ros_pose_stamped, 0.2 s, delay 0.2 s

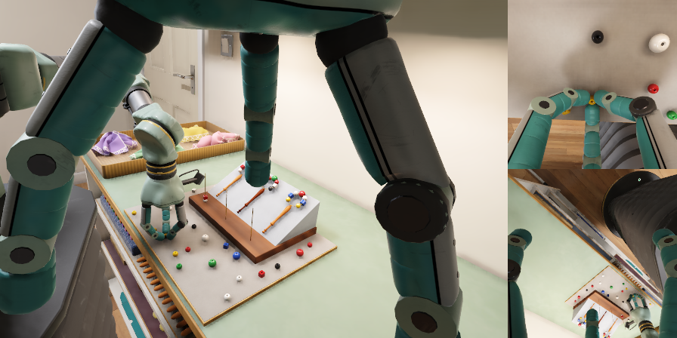R 330 -171 360, 0 0 -100, -57 82 0, 142, tips 0 -82 147, 71 41 147, -71 41 147. L 297 308 23, 0 0 -100, 82 -58 0, 7, tips 0 11 146, 10 -6 146, -10 -6 146. Base. Camera 299 -282 448, 29 87 -41, 95 -29 7
right_pose: {position: {x: 0.3298, y: -0.1707, z: 0.3603}, orientation: {x: 0.301, y: -0.954, z: -0.002, w: 0.001}}
right_gripper: {position: 0.1421}
right_thumb: {thumb_x: 0.0000, thumb_y: -0.0818, thumb_z: 0.1467}
right_index: {index_x: 0.0707, index_y: 0.0407, index_z: 0.1467}
right_middle: {middle_x: -0.0708, middle_y: 0.0407, middle_z: 0.1467}
left_pose: {position: {x: 0.2968, y: 0.3085, z: 0.0232}, orientation: {x: 0.888, y: 0.460, z: 0.000, w: 0.001}}
left_gripper: {position: 0.0070}
left_thumb: {thumb_x: 0.0000, thumb_y: 0.0110, thumb_z: 0.1460}
left_index: {index_x: 0.0102, index_y: -0.0060, index_z: 0.1456}
left_middle: {middle_x: -0.0100, middle_y: -0.0060, middle_z: 0.1456}
base: {forward: 0.0000, left: 0.0000, turn_left: 0.000}

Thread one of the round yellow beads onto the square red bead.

right_pose: {position: {x: 0.3297, y: -0.1705, z: 0.3604}, orientation: {x: 0.301, y: -0.954, z: -0.002, w: 0.001}}
left_pose: {position: {x: 0.2969, y: 0.3083, z: 0.0306}, orientation: {x: 0.888, y: 0.461, z: -0.001, w: 0.000}}
left_gripper: {position: 0.0000}
left_thumb: {thumb_x: 0.0000, thumb_y: 0.0094, thumb_z: 0.1454}
left_index: {index_x: 0.0077, index_y: -0.0048, index_z: 0.1444}
left_middle: {middle_x: -0.0076, middle_y: -0.0044, middle_z: 0.1444}
base: {forward: 0.0002, left: 0.0000, turn_left: 0.000}
